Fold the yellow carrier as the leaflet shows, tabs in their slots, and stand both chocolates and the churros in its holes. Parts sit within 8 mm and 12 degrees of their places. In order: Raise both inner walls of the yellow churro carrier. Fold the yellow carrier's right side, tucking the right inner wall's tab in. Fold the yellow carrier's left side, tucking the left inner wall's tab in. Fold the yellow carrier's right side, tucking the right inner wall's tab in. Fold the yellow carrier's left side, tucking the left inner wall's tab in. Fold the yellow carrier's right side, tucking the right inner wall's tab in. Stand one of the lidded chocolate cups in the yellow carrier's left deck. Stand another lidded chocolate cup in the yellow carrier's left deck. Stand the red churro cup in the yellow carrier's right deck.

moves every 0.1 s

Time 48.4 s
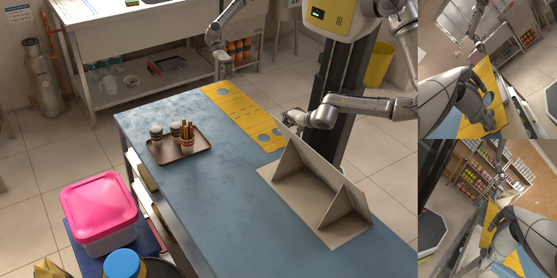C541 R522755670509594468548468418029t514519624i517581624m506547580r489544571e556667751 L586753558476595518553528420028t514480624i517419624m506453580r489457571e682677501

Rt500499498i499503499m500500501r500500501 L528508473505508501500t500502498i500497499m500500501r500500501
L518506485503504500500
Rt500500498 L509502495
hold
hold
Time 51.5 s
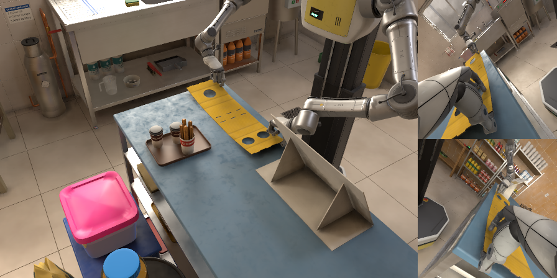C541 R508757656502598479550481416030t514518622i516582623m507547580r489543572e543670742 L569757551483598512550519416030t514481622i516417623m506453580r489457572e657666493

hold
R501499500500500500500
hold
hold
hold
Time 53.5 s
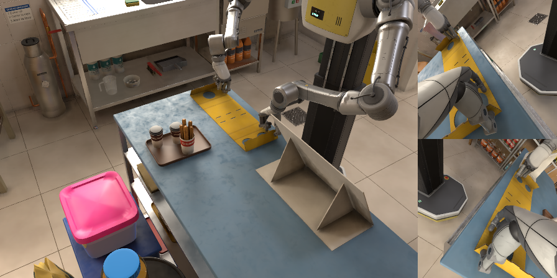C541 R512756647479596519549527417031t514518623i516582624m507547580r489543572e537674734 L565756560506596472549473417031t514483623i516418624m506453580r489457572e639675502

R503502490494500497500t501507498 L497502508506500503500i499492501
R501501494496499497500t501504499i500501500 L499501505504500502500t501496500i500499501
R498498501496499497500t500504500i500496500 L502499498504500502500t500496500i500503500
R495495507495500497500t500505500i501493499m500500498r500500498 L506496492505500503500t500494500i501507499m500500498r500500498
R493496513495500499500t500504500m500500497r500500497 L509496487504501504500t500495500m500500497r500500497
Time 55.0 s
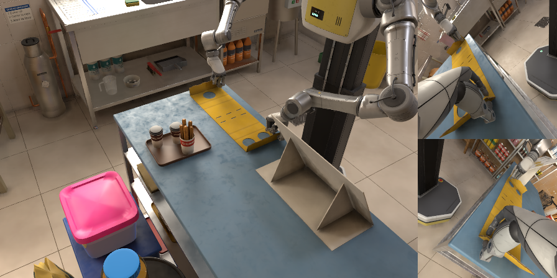C541 R506756655481598505551514415002t518537620i519564620m507547573r489545565e538665741 L569756552495598481551486415003t518463620i519435620m506453573r489455565e653672497

R502502496t500508499i501493499 L498502503t500492499i501507499m500499499
R502502495t500508498i501493498 L498502504t500492498i501507498
Rt500509498i501493498 Lt500490498i501507498r500500499
Rt501511497i501494498r500501499 Lt501489497i501506498
Rt501512497i501495499m500500499 Lt501488497i501505499m500500499r500499499
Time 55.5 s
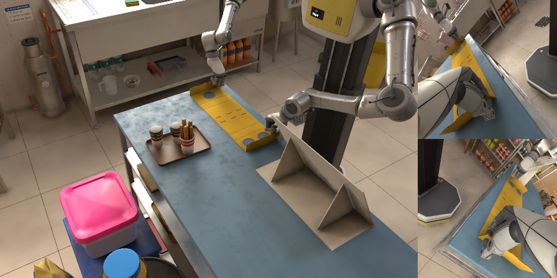C541 R506757654481598505551514415000t518540620i521555619m507548572r489545564e538666740 L569757552495598481551486415000t518460620i521445619m507452572r489455564e652672498

Rt501514496i501494498 Lt501486496i501505499
Rt501515495i501493497r500500499 Lt501485495i501506497
Rt501516494i501492496 Lt501484494i501508496r500500499
Rt501516494i501491495m500500499 Lt501484494i501509495m500501499
R501500499t502517494i502490495r500500499 L500500502t501483494i501510495
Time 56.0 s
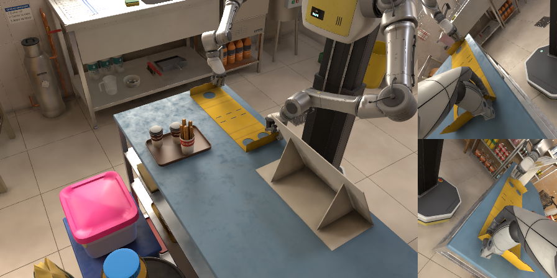C541 R506757654481598505551514415000t518541621i520555620m507548571r489545563e538666740 L569757552495598481551486415000t518459621i521445620m507452571r489455563e652672498

R502494499502500501500t501518493i502489494 L500494502499500499500t502482493i502510494
R502486498504500502500t502518492i503488493m500500499 L499486503497500498500t501482492i501511493m500500499r500499499
R504476496505500503500t502520491i503485491r500501499 L498476505495500497500t502480491i501515491
R506470493506500504500t502520491i503484490 L497470508493500497500t502480491e480486496
R509467488508500505500t502521491 L495467512491500495500t502479491i502516490m500500499r500500499
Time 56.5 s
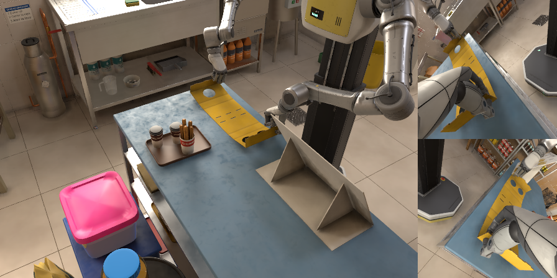C541 R507749652477597511550521416000t518542622i520556621m507548569r489546562e536663741 L567749553499597475550479416000t518458622i521444621m507452570r489454562e647669496

R511466483511500507500t502522490i503483489m500501499r500500499e488505487 L492465517489500493500t503479490i503517489
R513467479514500508500t502522489i504482488e485514479 L489467521487500492500t502478489i503517488m500499499
R514470476515500508500t502522489 L487470524485501491500t502478489r500500499
R517473471516500509500t502522489m500500499 L484473528484501491500t503478489
R519475468516500510500t502522489 L482475532484500490500t503478489m500500499
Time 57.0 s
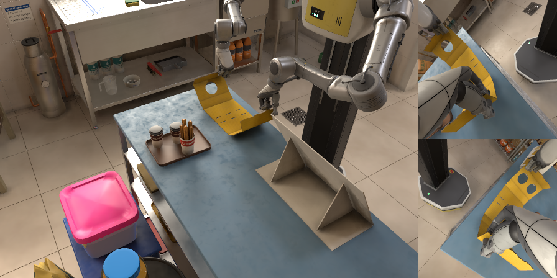C541 R512733643464587533546547424000t518542622i520556621m507549568r489546561e528669730 L562733563511587453545453424000t518458622i520445621m507451568r489454561e623662502

R521479465516500510500t502522489 L481479535484500490500t503478489
R520484466515500508500t502522489 L482484534485500491500t503478489
R516490475510500505500t502522489 L488490525490500494500t503478489
Rt501517492i503487491 L495496512t502483493i503513492
R497503508495500497500t500506498i501495498 L507503492505501503500t501494498i501505498
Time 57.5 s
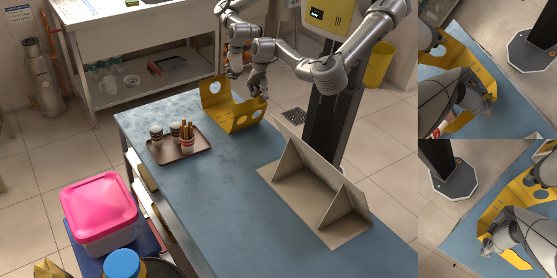C541 R519726631455574549538566435000t518542622i520556621m507549568r489546561e520681706 L555726575522574437538434436000t518459622i520444621m507451567r489454560e599658517

R488509525488500493500t500499500i500501500 L517508475513501508500t500501500i500499500
R483514533484500490500 L522514466517500510500
R483517532483500490500t500500499e524467560 L521518466517500510500t500501500
R485518528482500490500t500500499i500501500e525471549 L518520471517500510500i500499500
R487518524483500491500t500498500i500503500 L515519477517500510500t500502500i500497500
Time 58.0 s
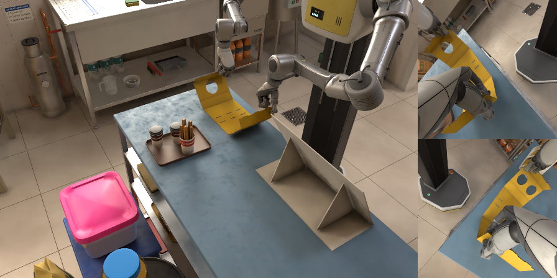C541 R512734644468590528547541422000t518539622i520557621m507549568r489546561e529667732 L563734562509590458546459422000t518461622i520443621m507451567r489454560e627663500

R491511516487500494500t499494500i499508501m500499503r500499503 L510512485512500508500t499506499i499492501m500501503r500501503
R495502508492500497500t498489500i498512501m500499506r500499506 L505503491507500505500t498511499i498488501m500502506r500501506
R500491502t498488500i498514501m500500506r500499506 L502491498t498512500i498486502m500501506r500501506
R499482498t498489500i498513501m500500507r500499506 L498483500t498511500i498487501m500500507r500501506
R486480495499500502500t498490500i498512501m500500506r500499505 L484484496502500500500t498510501i498488501m500500507r500501505
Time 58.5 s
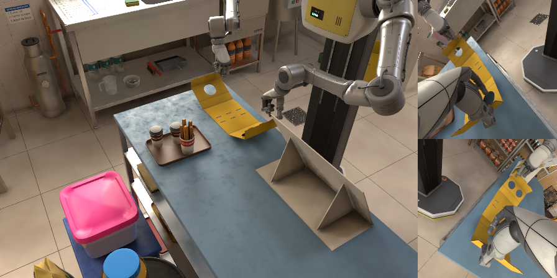C541 R509734648474595516549528417019t516526622i518574623m507548575r489545567e532659740 L564734558502595469549472417019t516475622i518426623m507453574r489455567e638663495

R469481492498500503500t498490503i499511503m500499505 L469490491504500501500t498510504i498488503r500501504
R459484491497500504500t497489506i499511506r500499502 L461495487505499501500t498511507i499489507
R456484490497500505500t497489509i500509508 L459496486505499501500t497514509i500490508m500500501
R458484490497501505500t498490508i500508508m500500501 L460496486505499501500t497512507i500490508
R461483493498501505500t497488505i500510506 L462496490505500502500t498509504i500489505
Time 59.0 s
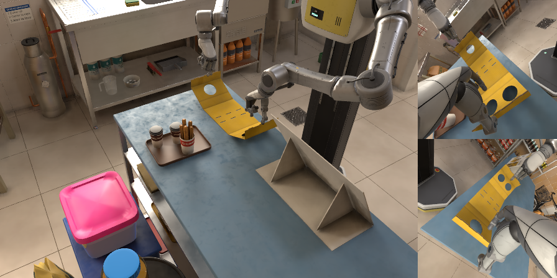C541 R489725643467594512547527416044t512509631i516591632m507547580r489543571e525655735 L545731553501597477550479416047t512493632i516408633m507453580r489456571e628658497

R473487504498505504500t498489502i500512503e496497497 L468505509t498508502i500490503
R486491516499509502500t498490501i500512501e506495508 L475517528t499508501i501490501
R494495524499511500500t498490500i500509500 L482525533t499509500i501492500
R494497526498511500500t499492500i500509499 L488528526t498509499i500491499
R492511528497511500500t499495499 L495528515
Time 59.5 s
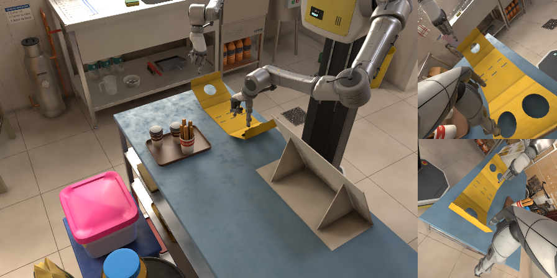C541 R480721650467593514534526410070t509492634i516609635m507547580r489543571e527650739 L532739562501598479550482415068t509507634i517391635m507453580r489456571e616664507

R490527528496510499500 L498524507
R493542521495507498500 L501515502
R496546512495503499500
R500532504496500500500
hold
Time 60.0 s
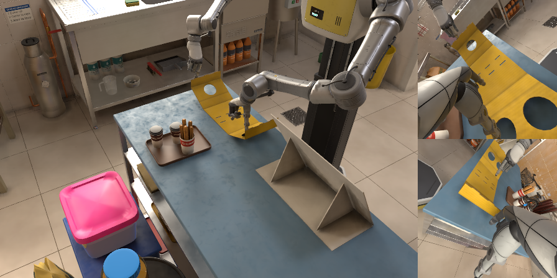C541 R476740659471595510525518405073t509490633i516612634m507547580r489543571e534658741 L531746564500598479550482415073t509510633i516388634m507453580r489456571e615668510

R502500499
hold
hold
hold
hold
R502498500
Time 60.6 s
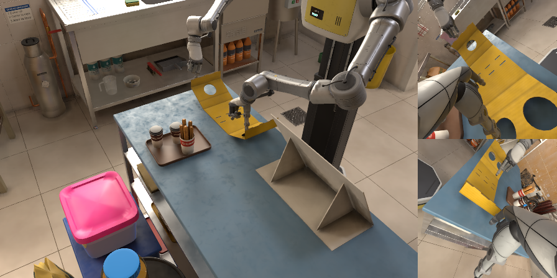C541 R476740659470595509526517405073t509490633i516612634m507547580r489543571e534659742 L531746564500598479550482415073t509510633i516388634m507453580r489456571e615668510

hold
hold
hold
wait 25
L501510500500499500500
R501501499499500500500 L502520501
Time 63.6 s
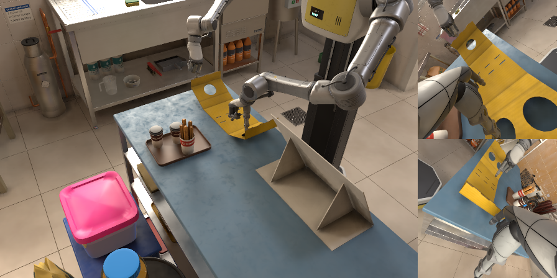C541 R477740659470595509526517405073t509490633i516612634m507547580r489543571e534658742 L531749564500598479551482416073t509510633i516388634m507453580r489456571e615669511

R501516496494500499500 L502521501500499500500
R502530493489499497500 L502514500
R505528488487496496500 L501509500
R507514484487493496500 L501507500
R507498484488493497500 L502507499500500500500
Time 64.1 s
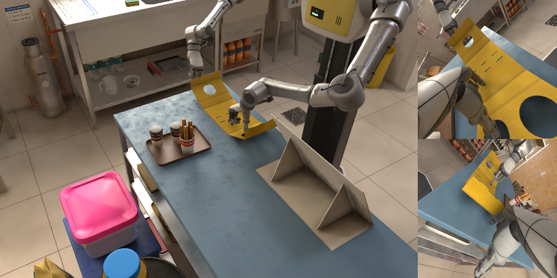C541 R479750652476597489532498405073t509490633i516612634m507547580r489543571e535666738 L531754565499598481551484416073t509510633i515388634m507453580r489456571e616673513

R505489486490493497500
R504486488492493497500
R503486488492494496500 Li502500500
R504485487492494496500
R505485486492492496500
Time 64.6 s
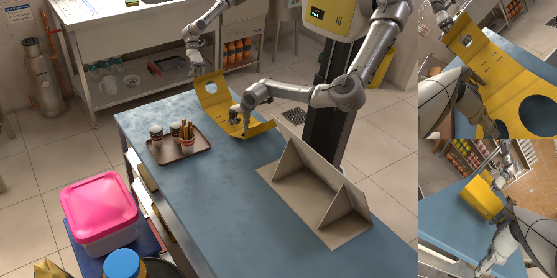C541 R481743645484595473542482411073t509490633i516612634m507547580r489543571e535668736 L531754564498598482551485415073t509510633i516388634m507453580r489456571e616673513

R505485485492492496500
R506485482492492495500 Li502500500
R512484474490494494500i501501500
R520484464487496492500
R525489458485498491500 Li502502501
